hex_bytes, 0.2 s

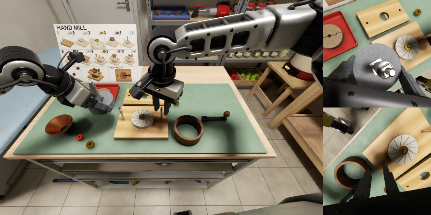R 0 325 274, -1 100 1, -87 -1 50, 26. L -215 320 303, 30 88 37, 77 0 -63, 88. Base. Head -8 49. Camera 472, 0 76 65, 100 0 0

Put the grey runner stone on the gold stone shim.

7A35C283180B80A901C389859C783A80080080049D800800800800800
